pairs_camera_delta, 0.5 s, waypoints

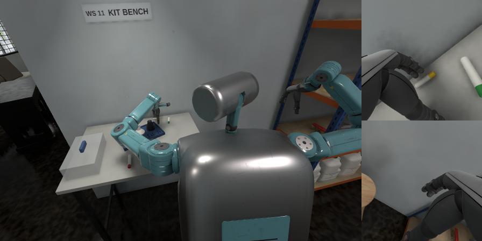R 543 -73 808, 4 84 53, -6 -53 85, 96, tips 15 -12 123, 21 106 124, 4 106 125. L -168 -15 1136, 4 85 53, 31 49 -81, 88, tips 15 5 124, 24 -98 125, 6 -98 125. Base. Camera 616, -4 -84 -53

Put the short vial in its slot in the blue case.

L: position x=+0 y=+12 z=+8 grip=-1 thumb thumb_x=+0 thumb_y=+0 thumb_z=+0 index index_x=+0 index_y=+0 index_z=+0 middle middle_x=+0 middle_y=+0 middle_z=+0 | base forward=+0 left=+0 turn_left=+0.0
